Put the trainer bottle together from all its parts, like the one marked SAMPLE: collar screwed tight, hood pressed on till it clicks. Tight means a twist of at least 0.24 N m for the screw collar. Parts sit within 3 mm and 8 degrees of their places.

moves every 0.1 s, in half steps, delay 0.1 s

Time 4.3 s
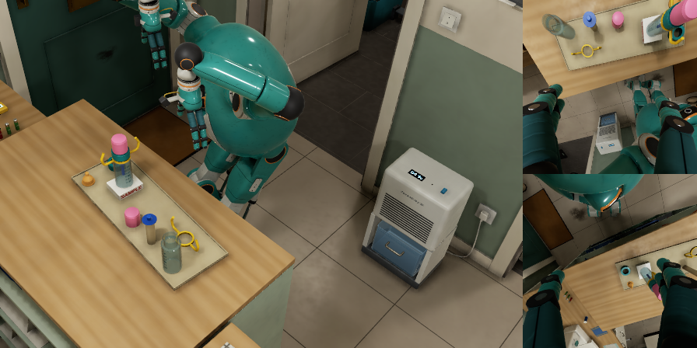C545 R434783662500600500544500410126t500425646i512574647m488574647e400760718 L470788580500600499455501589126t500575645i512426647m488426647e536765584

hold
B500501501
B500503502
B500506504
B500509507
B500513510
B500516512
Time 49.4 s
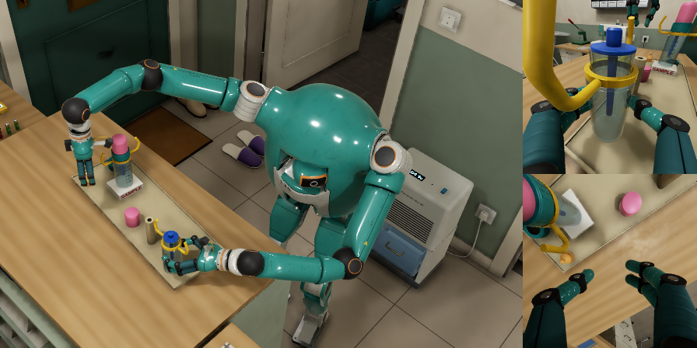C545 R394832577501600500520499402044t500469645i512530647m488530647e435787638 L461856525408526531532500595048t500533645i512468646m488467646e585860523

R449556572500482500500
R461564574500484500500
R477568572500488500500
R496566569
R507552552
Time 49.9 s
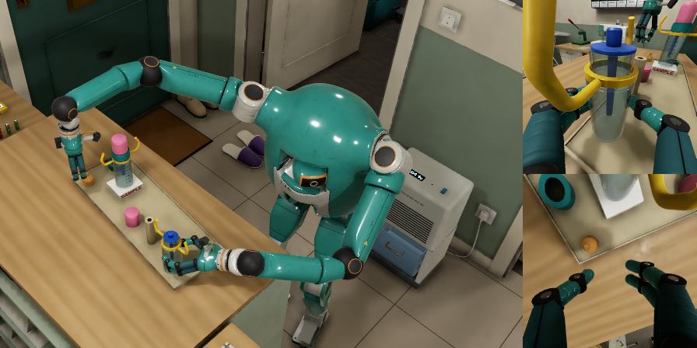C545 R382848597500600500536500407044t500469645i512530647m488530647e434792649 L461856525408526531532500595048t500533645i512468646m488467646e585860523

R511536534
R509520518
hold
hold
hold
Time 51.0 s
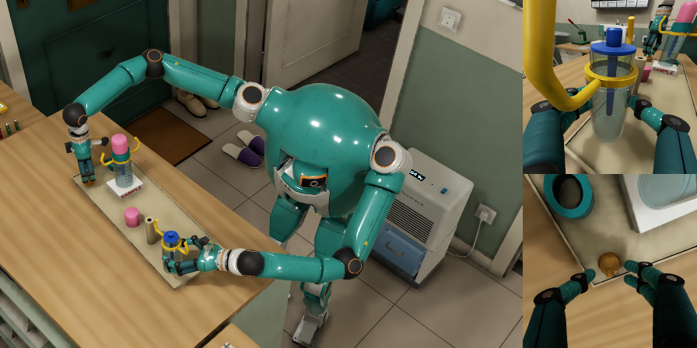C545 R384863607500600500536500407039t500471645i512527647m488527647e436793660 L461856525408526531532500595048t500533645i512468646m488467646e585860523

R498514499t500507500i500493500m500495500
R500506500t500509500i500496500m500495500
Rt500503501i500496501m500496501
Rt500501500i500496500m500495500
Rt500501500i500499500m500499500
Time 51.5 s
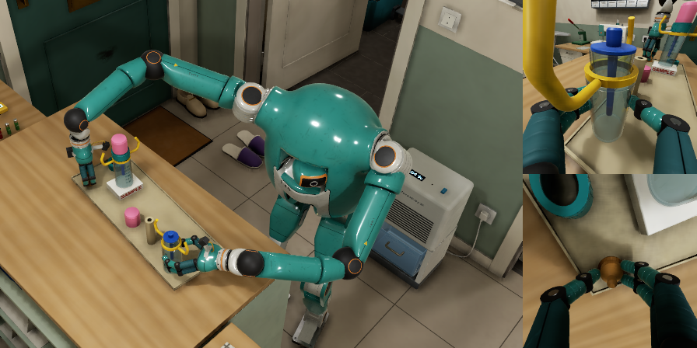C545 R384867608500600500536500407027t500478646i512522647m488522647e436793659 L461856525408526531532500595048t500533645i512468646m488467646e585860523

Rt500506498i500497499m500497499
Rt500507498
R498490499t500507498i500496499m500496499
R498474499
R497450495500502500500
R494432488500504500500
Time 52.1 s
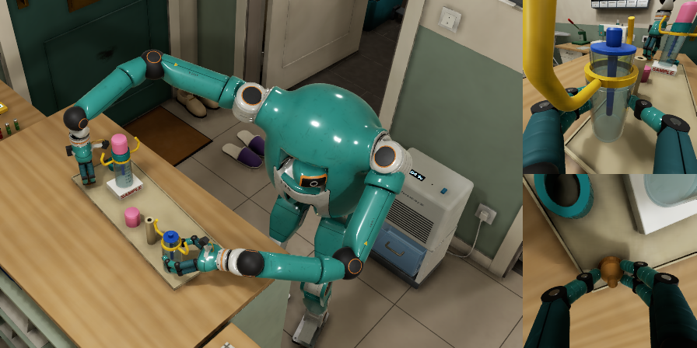C545 R384864607500600500536500407025t500480645i512522647m488522647e436793660 L461856525408526531532500595048t500533645i512468646m488467646e585860523

R494416472500504500500e501482477
R499408458502504501500e496484463
R508408442502506501500e494488454
R517418434500506500500e493486445
R530428429500506500500
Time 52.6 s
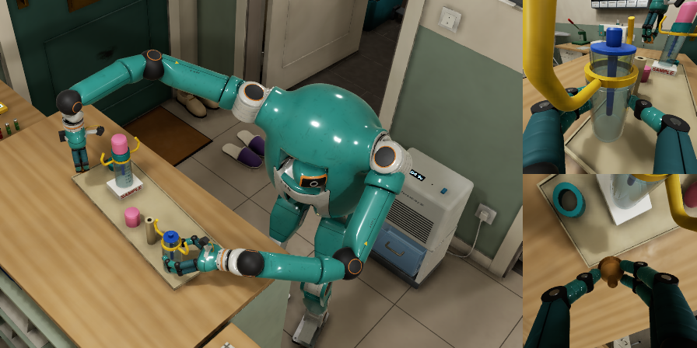C545 R384842599500600500532500405025t500480645i512522647m488522647e435789653 L461856525408526531532500595048t500533645i512468646m488467646e585860523

R542438426500506500500
R551446425500506500500
R558452426501506498500
R566460425501506498500
R571466426500504500500
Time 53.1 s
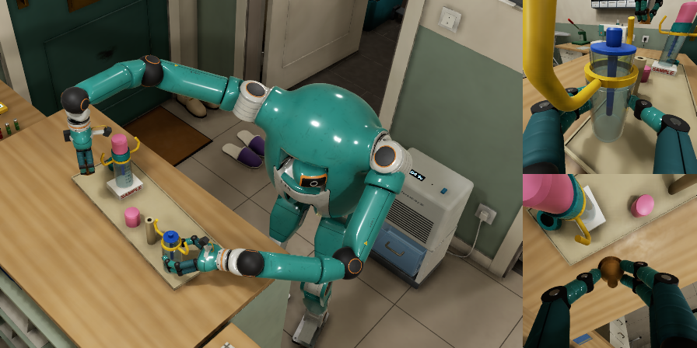C545 R396826579500600500527500404025t500480645i512522647m488522647e435785640 L461856525408526531532500595048t500533645i512468646m488467646e585859523

R574470429500504500500
R577476428500506500500e511482452
R580482431500506500500
R581486432500506500500
R583490433501506498500
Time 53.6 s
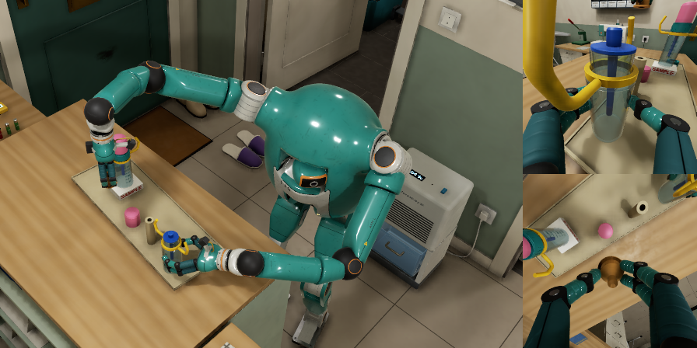C545 R416818559499600500522500402025t500480645i512522647m488522647e437782627 L461856525408525531532500595048t500533645i512468646m488467646e585860523

R584496435501506498500
R586500436498506499500e519488448
R586504436498506499500
R586512439500506500500
R585522437500506500500
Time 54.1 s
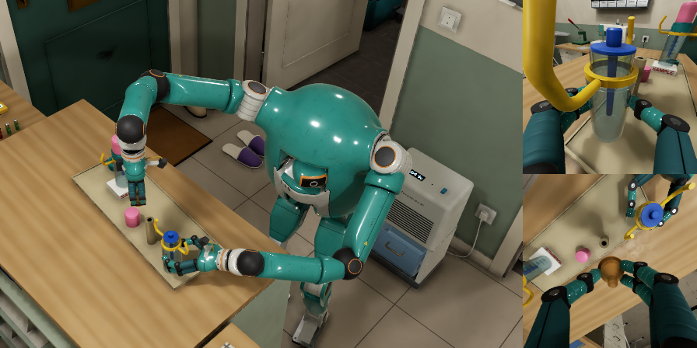C545 R438817541500600500516500401025t500480645i512522647m488522647e442779613 L461856525408526531532500595048t500533645i512468646m488467646e585860523

R579530441
R570536446498504499500
R548538460498504499500e518508463
R527532473500504500500
R512518489
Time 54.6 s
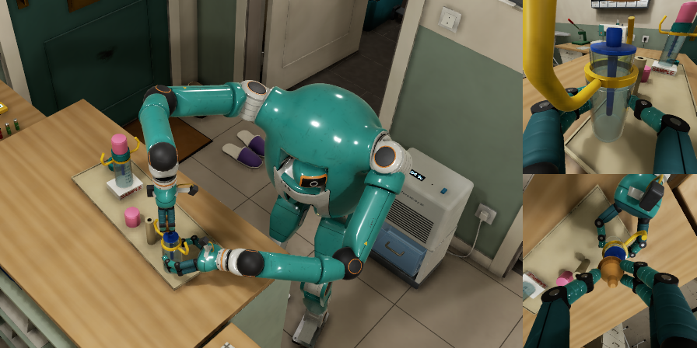C545 R458825526500600500512500401025t500480645i512522647m488522647e448782599 L461856525408526531532500595048t500533645i512468646m488467646e585859523

R503508497
R498500499498500499500
hold
R499502502
R497514503497500500500
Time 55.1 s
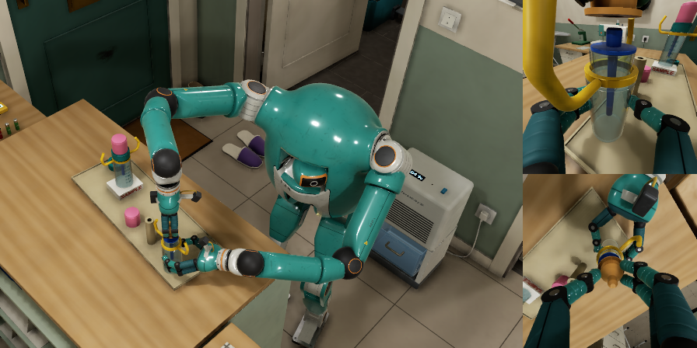C545 R459828525500600500511500401025t500480645i512522647m488522647e449782598 L461856525408526531532500595048t500533645i512468646m488467646e585859523

R496526505494500501500
R497526503
R499518502t500504499
Rt500501500i500499500m500499500
R500504500t500499500i500501500m500501500
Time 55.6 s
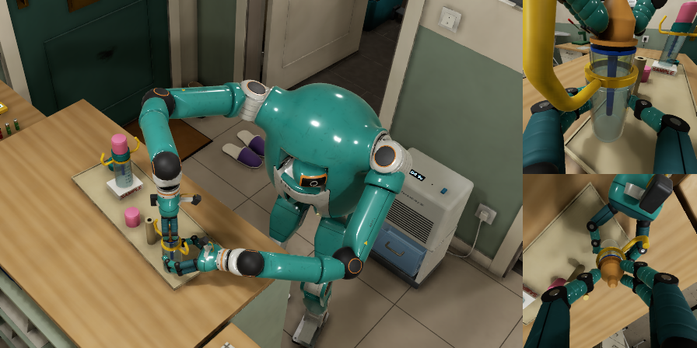C545 R459832525499600497511497401025t500480645i512522647m488522647e446785600 L461856525408526531532500595048t500533645i512468646m488467646e585859523

Rt500498500i500502500m500502500
Rt500497500i500504500m500504500
Rt500496500i500505500m500505500
Rt500493500i500505500m500506500
hold
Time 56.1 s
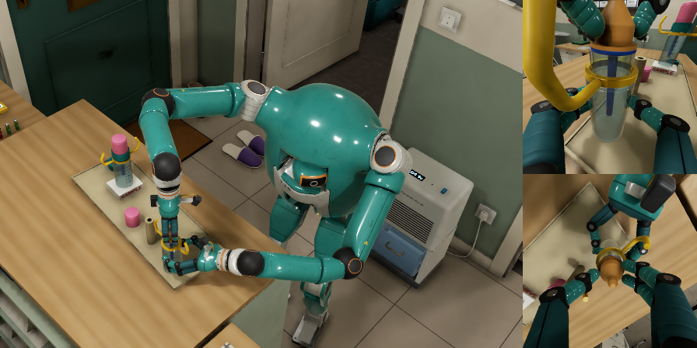C545 R459833526499600497511497401032t500476646i512525647m488525647e446785600 L461856525408526531532500595048t500533645i512468646m488467646e585859523

hold
Rt500498500
hold
hold
R498486499m500499500
R498468499i500501500m500500499
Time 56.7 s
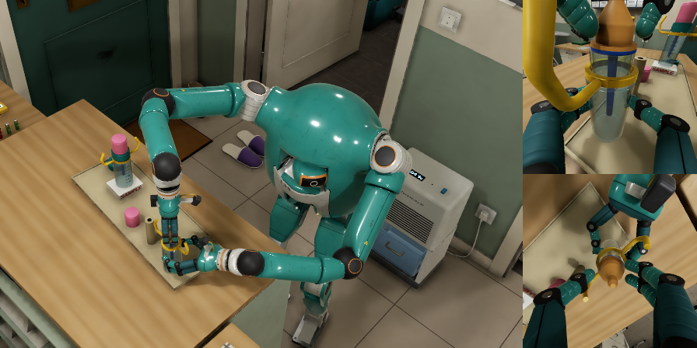C545 R459833526499600497511497401042t500470646i512529647m488530647e446785600 L461856525408526531532500595048t500533645i512468646m488467646e585859523

R499450502
R492440506t500498500i500502500m500502500
R472434521500504500500m500502500
R452438540t500497500i500503500m500503500e493472533
R435452555500506500500e482478550
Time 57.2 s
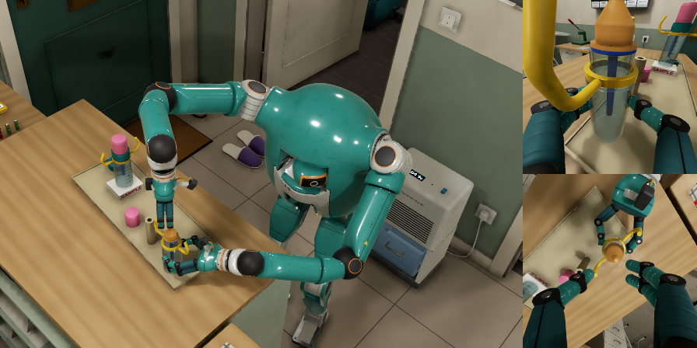C545 R455818529500600497509497400045t500469646i512530647m488531647e448780601 L461856525408526531532500595048t500533645i512468646m488467646e585859523

R425466563502506501500t500497500i500503500m500503500e479486558
R423478566503506500500
R424484567501504498500t500496500i500503500m500503500
R423494569500504500500t500497500
R423496572500506500500t500496500i500504500m500504500
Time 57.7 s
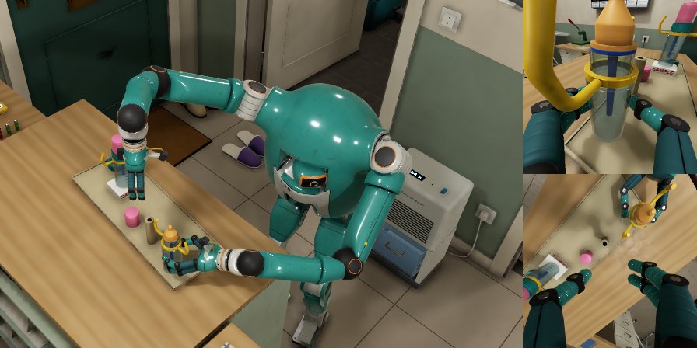C545 R435810547500600498504498400052t500465646i512534647m488534646e442777616 L461856525408526531532500595048t500533645i512468646m488467646e585860523

R425500573502506501500m500503500
R425506573502506501500t500497500i500504500m500504500
R428510573m500502500e490504559
R428512576501504498500t500497500i500503500m500503500
R432516577501506498500
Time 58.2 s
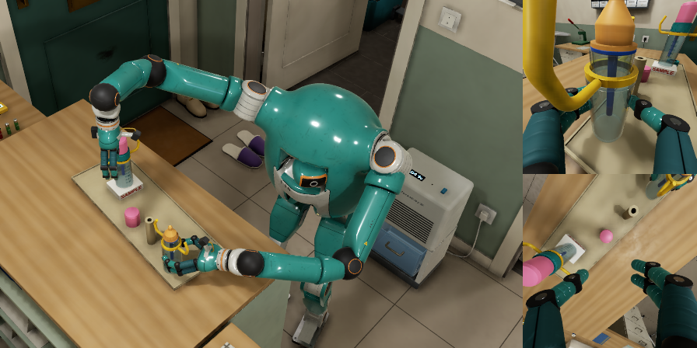C545 R415811567500600498500498400060t500461645i512538647m488538646e438779632 L461856525408526531532500595048t500533645i512468646m488467646e585860523

R434522578502506501500t500498500i500502500m500503500
R437526578502506501500m500502500
R443530580500506500500t500499500
R449538582500506500500
R456544583502506501500
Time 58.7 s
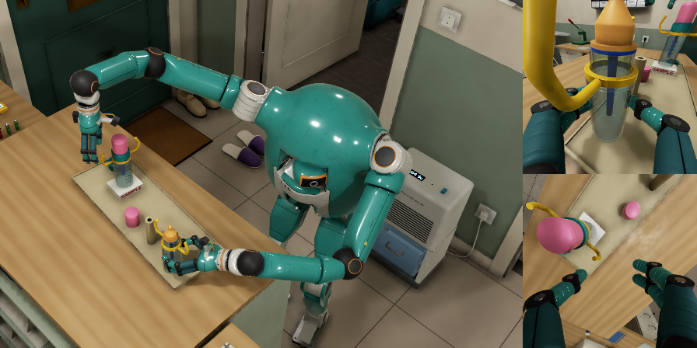C545 R399818588500600498494498400065t500458645i512540647m488541646e436783648 L461856525408526531532500595048t500533645i512468646m488467646e585860523

R464552582502506501500
R474558579500504500500
R489566576501504498500
R502572571501506498500
R515578567500506500500
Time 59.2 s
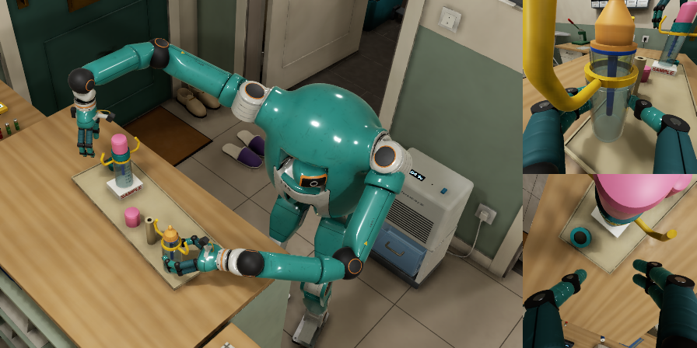C545 R393834610500600500490500401065t500458645i512540647m488541646e439786665 L461856525408526531532500595048t500533645i512468646m488467646e585860523

R527580558500506500500
R536578550500506500500e529504557
R540574540
R536560529500502500500
R528542520501502498500
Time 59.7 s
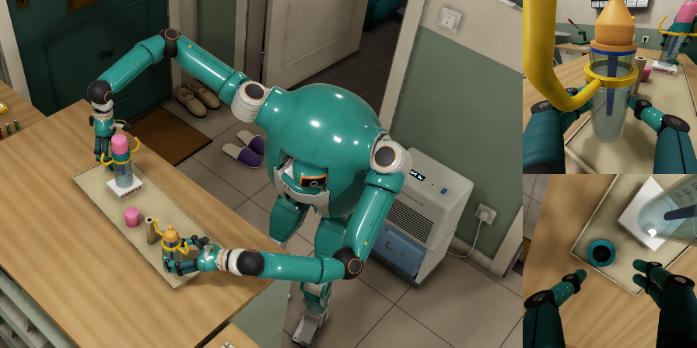C545 R401854624499600500485500401065t500458645i512540647m488541646e447787681 L461856525408526531532500595048t500533645i512468646m488467646e585860523

R515520510
R506508502
hold
hold
R499508502
R500518503
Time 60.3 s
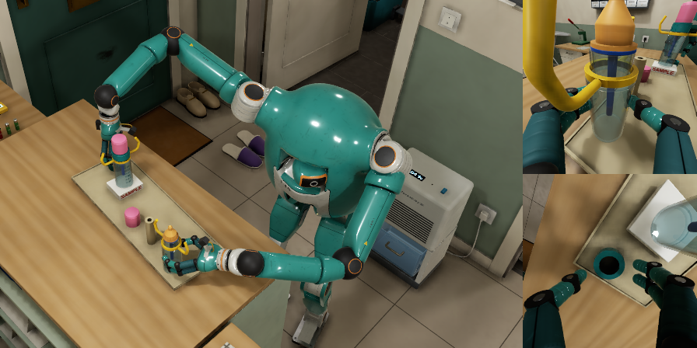C545 R404858626500600500485500401065t500458645i512540647m488541646e449787684 L461856525408526531532500595048t500533645i512468646m488467646e585860523

R502526501t500504500i500497500m500497500
R502530501t500503500i500498500
R500528500t500505500i500496500m500496500
R500520500m500497500
R500510500t500511500i500489500m500490500
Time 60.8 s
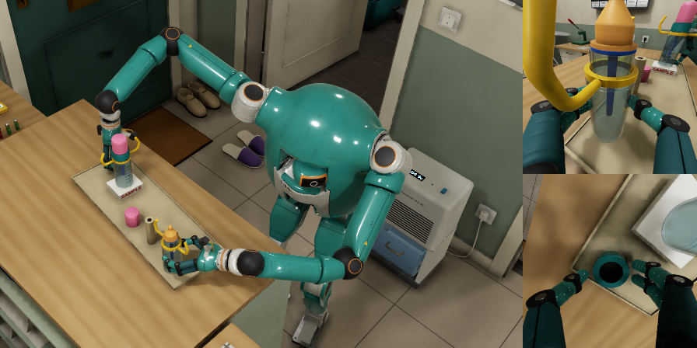C545 R404865627500600500485500401060t500461646i512538647m488538646e448787683 L461856525408526531532500595048t500533645i512468646m488467646e585860523

R500504500t500506499i500495499m500495500
Rt500516496i500487497m500487498
Rt500524492i500481495m500482496
Rt500527490i500478494m500479494
Rt500527491i500477494m500478494
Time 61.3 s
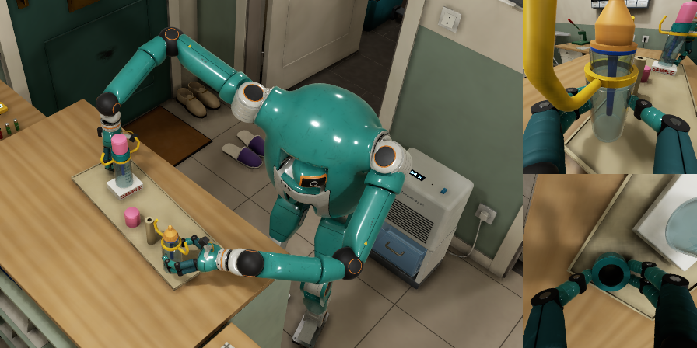C545 R404866627500600500485500401045t500469645i512532646m488531646e448787683 L461856525408526531532500595048t500533645i512468646m488467646e585860523

hold
R500490500
R498474499t500526492m500479495
R494454495
R485438490t500525492i500479495m500480495
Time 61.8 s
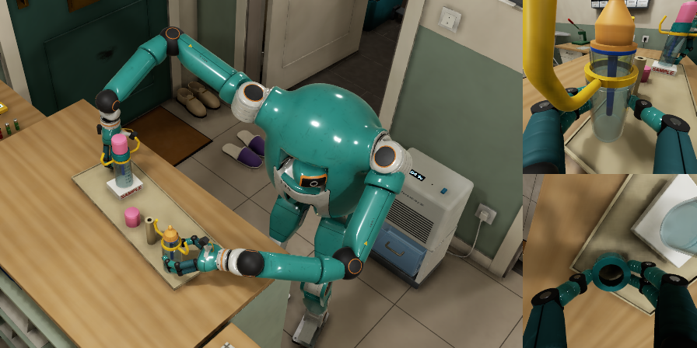C545 R404862626500600500485500401044t500470645i512531646m488531646e448787684 L461856525408526531532500595048t500533645i512468646m488467646e585860523

R474422481
R467412473t500524492
R468408466i500480495m500481495
R471408456
R479412447
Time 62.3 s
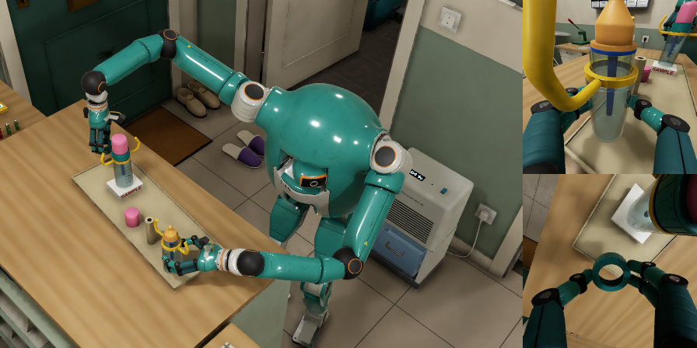C545 R397840620500600500484500401044t500470645i512531646m488531646e445786678 L461856525408526531532500595048t500533645i512468646m488467646e585860523

R487418443
R498422436
R508428429
R519436423e486484429
R530444419
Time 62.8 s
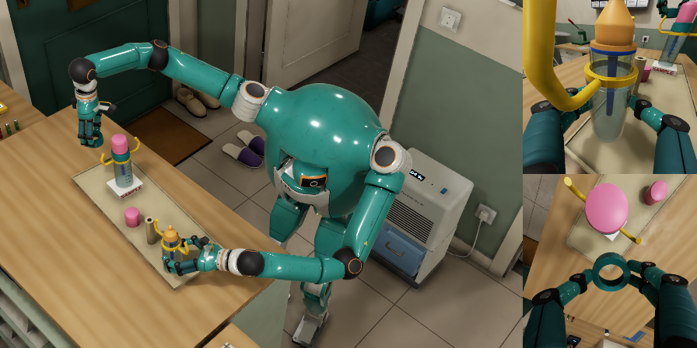C545 R396819603501600500484500401044t500470645i512531646m488531646e438785661 L461856525408526531532500595048t500533645i512468646m488467646e585860523

R540452416
R548464415
R555474416t500523493
R560480417500498500500
R563488420
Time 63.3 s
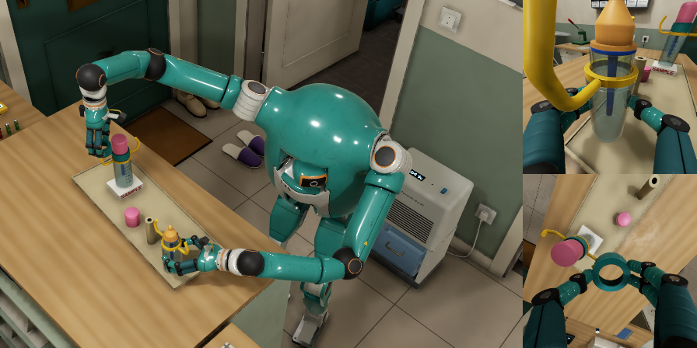C545 R410808578500600500485500401044t500470645i512531646m488531646e437781640 L461856525408526531532500595048t500533645i512468646m488467646e585860523

R566494419e507488444
R569500422e510484446
R570504423500500500500e511490445
R569510425
R571514426
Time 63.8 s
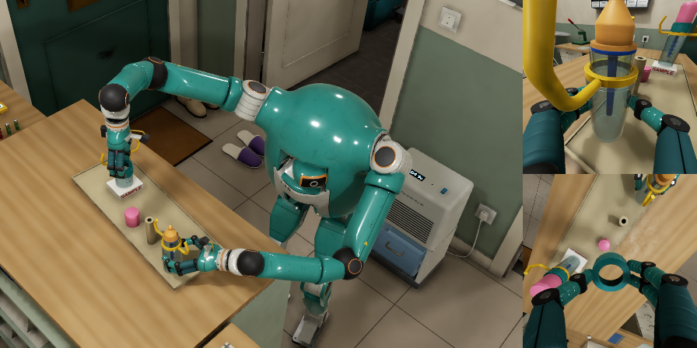C545 R426808559500600500485500401044t500470645i512531646m488531646e439778628 L461856525408526531532500595048t500533645i512468646m488467646e585860523

R571516426
R572520427
R572524427
R570526430e525500441
R567528431e528502440
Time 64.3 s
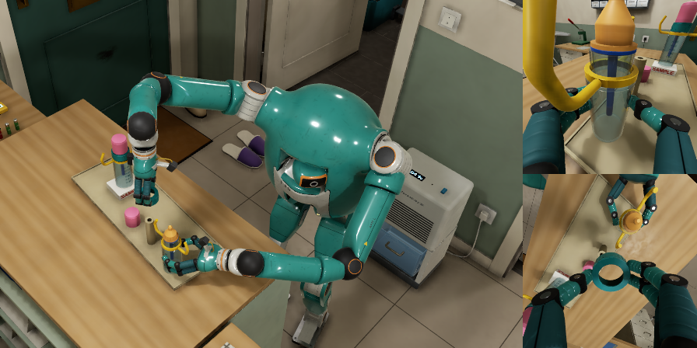C545 R446813539500600500485500401044t500470645i512531646m488531646e443779611 L461856525408526531532500595048t500533645i512468646m488467646e585860523

R562528437e530504442
R550528448
R535518464
R518510481
hold
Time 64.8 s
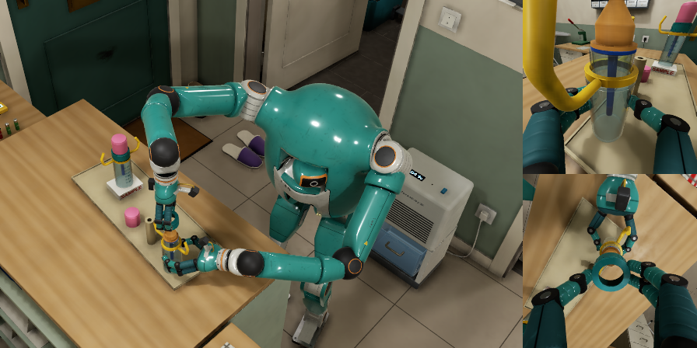C545 R459819525500600500485500401044t500470645i512531646m488531646e450780597 L461856525408526531532500595048t500533645i512468646m488467646e585859523

hold
hold
hold
R499510502
R497524503
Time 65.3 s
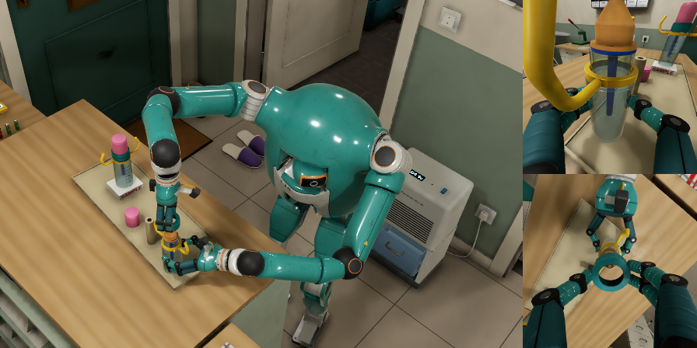C545 R459819525500600500485500401044t500470645i512531646m488531646e450780596 L461856525408526531532500595048t500533645i512468646m488467646e585859523

R499540502
R500550500
R500546500
R498536499
R500528500
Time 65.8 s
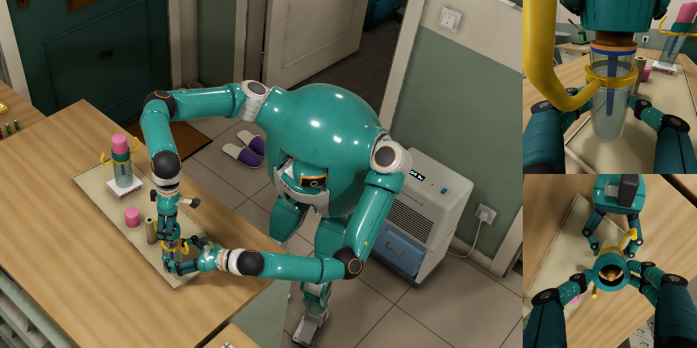C545 R459830525500600500485500401044t500470645i512531646m488531646e448785598 L461856525408526531532500595048t500533645i512468646m488467646e585859523

R500524500
R500516500
R498514499500508500500
R498514499501546498500e500498500
R499512502504586498500i500482496e504488498
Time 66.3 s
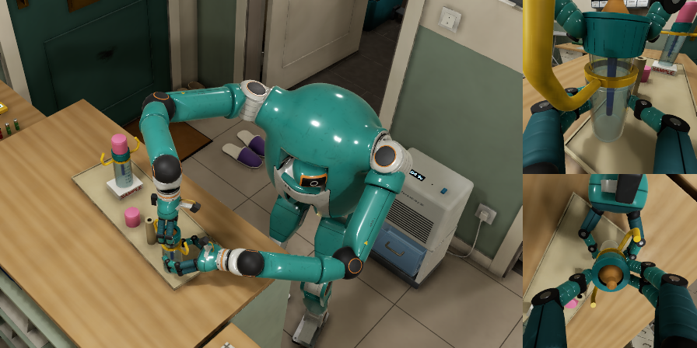C545 R459833525500600499479499402044t500469645i512530646m488530646e447787598 L461856525408526531532500595048t500532645i512468646m488467646e585859523

R499506502503604500500
R499500502500608500500
R502500501501610498500
R500500500501612498500
R500500500501610498500e503488503
